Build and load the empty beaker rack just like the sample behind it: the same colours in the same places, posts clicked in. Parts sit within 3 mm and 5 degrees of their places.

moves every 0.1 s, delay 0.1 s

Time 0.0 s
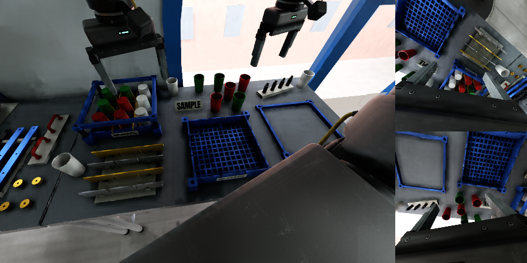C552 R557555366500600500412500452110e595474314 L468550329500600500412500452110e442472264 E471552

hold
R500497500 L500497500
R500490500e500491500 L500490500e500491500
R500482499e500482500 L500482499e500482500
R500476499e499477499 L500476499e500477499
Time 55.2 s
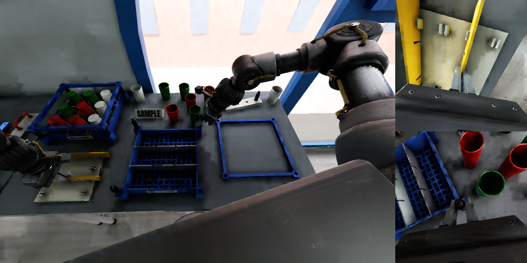C554 R502625357451587511522500597019e594542347 L377642299500600500502500400004e350542254 E483554

R500491500
R500494501
L500502501
R499500500
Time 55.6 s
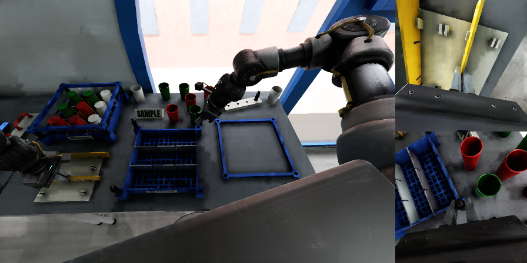C554 R502622357451587511522500597019e594540347 L377642299500600500502500400004e350542254 E483554

hold
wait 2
R498503501501500506500
R497506501503500511500
R498507501503500513500
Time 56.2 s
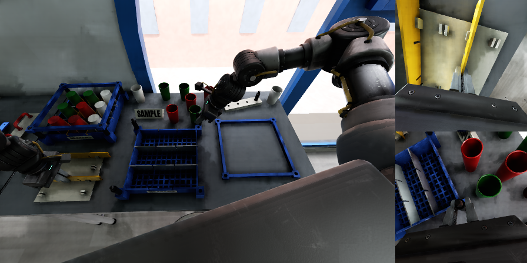C554 R502622356449585512522500597019e596541346 L377642299500600500502500400004e350542254 E483554

R499505501503500512500
R499503501502500507500
hold
R499500500
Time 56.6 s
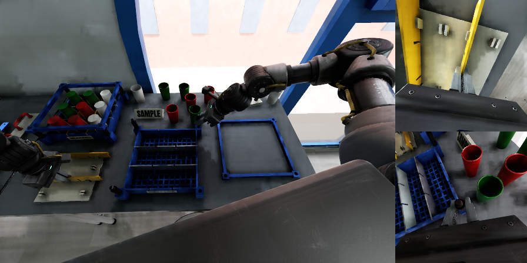C554 R501624357436576515522500597019e604550343 L377642299500600500502500400004e350542254 E483554

hold
hold
R500505501
R500510501
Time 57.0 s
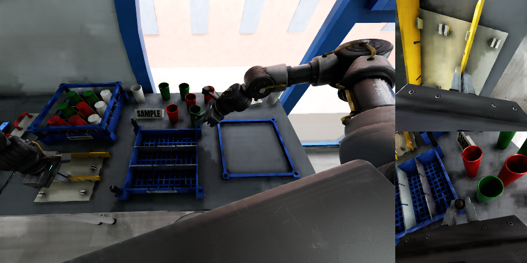C554 R501624357436575515522500597019e604550343 L377642299500600500502500400004e350542254 E483554

R500513500
R500512500
R498511501
R497509501
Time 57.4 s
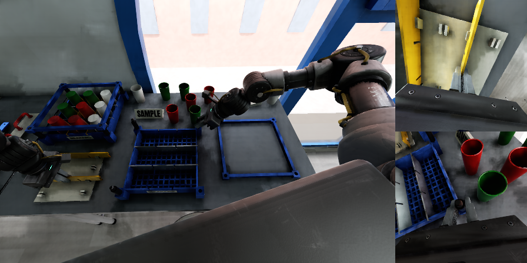C554 R501629357436576515522500597019e604553342 L377642299500600500502500400004e350542254 E483554

R498507500
R498506500500500500500
R499503500
R500500500
R500496500e499493501
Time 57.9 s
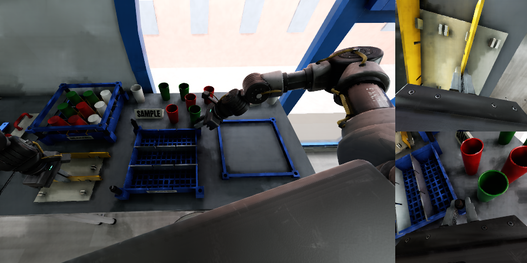C554 R501630357436575515522500597019e603554343 L377642299500600500502500400004e350542254 E483554

R500493500e498491501
Re499495500
hold
R500498500
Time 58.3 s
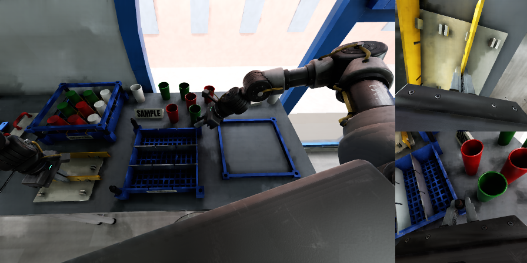C554 R501628357436576515522499597019e603551343 L377641299500600500502500400004e350542254 E483554

hold
hold
R500500500 L499490501
R500503500499500501515 L500477501
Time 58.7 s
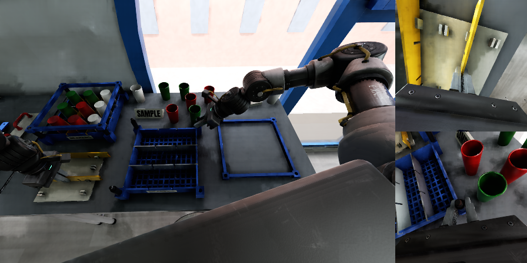C554 R501628357436576515522499597019e603552343 L377641299500600500502500400004e350542253 E483554

R500502499 L505468503500498500500
L512467506501495500500
L525477513501488500500
R501499500 L537490520500482500500e516491534
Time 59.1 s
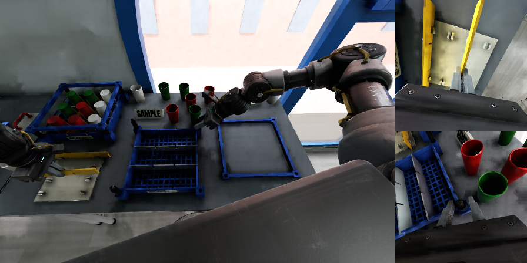C554 R501628357436575515522500597034e604553343 L380629301500600501508501400004e350536253 E483554

R501490501 L548498525500477500500e523494545
R502477502500500500504 L555499527500475500500
R506469503500502499500 L558497524500474499500
R512468506500503499500 L559496521501473499500
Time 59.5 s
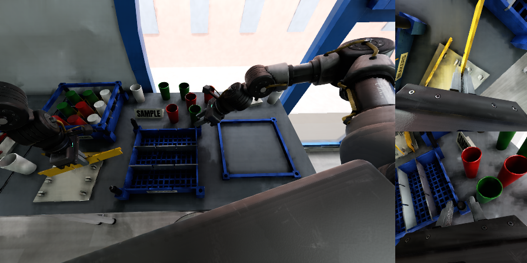C554 R501622357436575515523500597038e605549342 L402627311500600501541501409004e359533270 E483554

R525480515499507499500 L561496518501472500500
R539494526498511498500e525491485 L563497517501472500500e546492545
R550502534498513497500e527494483 L564498515500473499500e551488541
R554502538498515497500e526496482 L564499512500473499500e552495537
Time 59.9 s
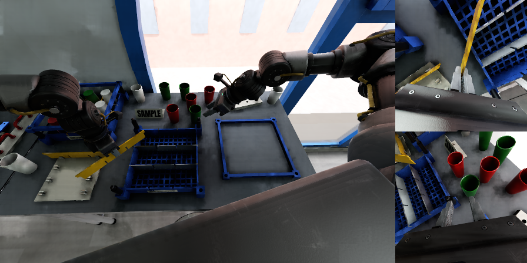C554 R514615365440577521534501594038e613543338 L428626319500600502574501433004e377533290 E483554

R555502537497515497500e524498482 L563499508500473500500e552502533
R554500537498515496500e521497484 L562498505500473499500e552503528
R555500537498515496500e518498485 L564498502500473499500e558495525
R555501537498515496500e514498488 L563497500500474499500e559492520
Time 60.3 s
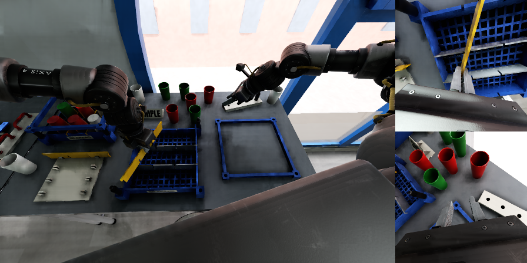C554 R538616381449581531554502584038e623542330 L455625322500600501594500467004e399532304 E483554

R557502538498516497500e511498490 L557498498499477500500
R556502539498516497500 L548500496499481499500
R554501537498515496500 L530507497500487499500
R551500535498515496500 L513513498500493500500
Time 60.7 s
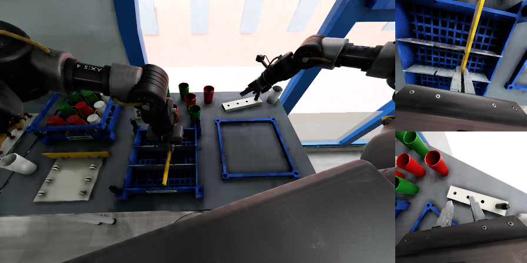C554 R561616397461584538572502569038e627541326 L478625321500600500600500498004e421531311 E483554

R547503532498514496500 L503511499
R540507527499511497500
R528512518499508498500
R514515508
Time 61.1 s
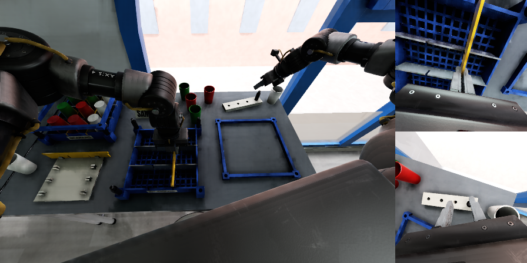C554 R581618410471586542583501555038e627541327 L480629321500600500600500502004e426534312 E483554

R504511502500502499500
hold
R499500500
hold
